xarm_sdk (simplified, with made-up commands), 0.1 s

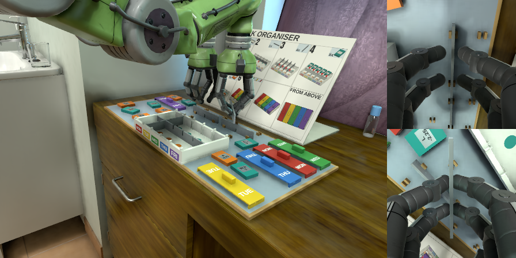R 573 -69 87, 2 0 -100, -79 61 -1, 0, tips 18 -7 146, 18 7 146, -18 6 147, -18 -7 146. L 602 92 70, -1 0 -100, 100 -1 -1, 12, tips 18 14 146, 18 -14 146, -18 -15 147, -18 14 147. Base. Camera 81 -541 309, 57 73 -39, 80 -60 4
right.set_servo_cartesian([573.0, -68.8, 86.9, -179.3, 0.7, -127.7])
right.set_gripper_position(0)
right.move_thumb(18.5, -6.6, 146.0)
right.move_index(18.4, 6.8, 146.3)
right.move_middle(-18.4, 6.1, 146.5)
right.move_ring(-18.4, -7.3, 146.1)
left.set_servo_cartesian([601.5, 91.7, 70.0, -179.4, 0.2, 89.7])
left.set_gripper_position(82)
left.move_thumb(18.5, 14.1, 146.4)
left.move_index(18.4, -14.1, 146.4)
left.move_middle(-18.4, -14.7, 146.8)
left.move_ring(-18.4, 14.5, 147.0)
base.move(0.0, 0.0, 0.0)

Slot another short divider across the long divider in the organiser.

right.set_servo_cartesian([506.4, -72.5, 85.3, -180.2, 0.0, -154.7])
right.move_thumb(18.4, 16.6, 131.8)
right.move_index(18.4, -26.6, 123.9)
right.move_middle(-18.4, -27.7, 123.5)
right.move_ring(-18.4, 25.5, 124.8)
left.set_servo_cartesian([601.3, 91.7, 69.9, -179.5, 0.2, 89.7])
left.move_thumb(18.5, 14.4, 146.2)
left.move_index(18.4, -14.3, 146.4)
left.move_middle(-18.4, -14.6, 146.9)
left.move_ring(-18.4, 14.4, 147.0)
base.move(-0.1, 0.1, 0.0)
